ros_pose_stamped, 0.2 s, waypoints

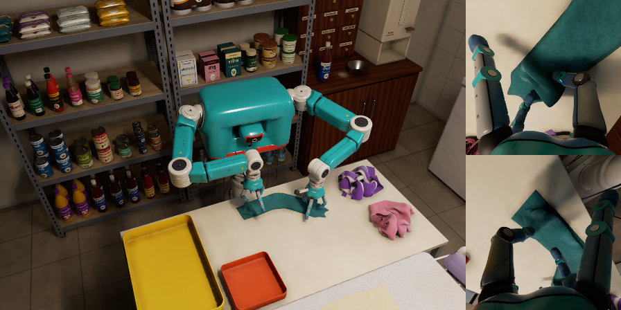R 382 -79 77, 0 0 -100, -19 98 0, 40, tips 0 -27 123, 93 0 111, 0 27 123, -94 0 111. L 453 179 24, 0 0 -100, -67 -74 0, 46, tips 0 29 123, 93 0 111, 0 -30 123, -96 0 109. Base. Camera 1488 -460 1307, -74 20 -64, 28 96 -2
right_pose: {position: {x: 0.3818, y: -0.0787, z: 0.0772}, orientation: {x: -0.098, y: 0.995, z: 0.000, w: 0.001}}
right_gripper: {position: 0.0402}
right_thumb: {thumb_x: 0.0000, thumb_y: -0.0270, thumb_z: 0.1230}
right_index: {index_x: 0.0932, index_y: 0.0000, index_z: 0.1112}
right_middle: {middle_x: 0.0000, middle_y: 0.0267, middle_z: 0.1231}
right_ring: {ring_x: -0.0935, ring_y: 0.0000, ring_z: 0.1110}
left_pose: {position: {x: 0.4531, y: 0.1787, z: 0.0237}, orientation: {x: 0.934, y: -0.358, z: -0.002, w: 0.001}}
left_gripper: {position: 0.0457}
left_thumb: {thumb_x: 0.0000, thumb_y: 0.0286, thumb_z: 0.1235}
left_index: {index_x: 0.0930, index_y: 0.0000, index_z: 0.1114}
left_middle: {middle_x: 0.0000, middle_y: -0.0305, middle_z: 0.1231}
left_ring: {ring_x: -0.0960, ring_y: 0.0000, ring_z: 0.1088}
base: {forward: 0.0000, left: 0.0000, turn_left: 0.000}

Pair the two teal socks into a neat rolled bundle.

right_gripper: {position: 0.0397}
right_thumb: {thumb_x: 0.0000, thumb_y: -0.0272, thumb_z: 0.1232}
right_index: {index_x: 0.0957, index_y: 0.0000, index_z: 0.1081}
right_middle: {middle_x: 0.0000, middle_y: 0.0260, middle_z: 0.1232}
right_ring: {ring_x: -0.0969, ring_y: 0.0000, ring_z: 0.1077}
left_gripper: {position: 0.0358}
left_thumb: {thumb_x: 0.0000, thumb_y: 0.0226, thumb_z: 0.1235}
left_index: {index_x: 0.0968, index_y: 0.0000, index_z: 0.1077}
left_middle: {middle_x: 0.0000, middle_y: -0.0255, middle_z: 0.1231}
left_ring: {ring_x: -0.0956, ring_y: 0.0000, ring_z: 0.1091}
base: {forward: 0.0002, left: 0.0000, turn_left: 0.000}
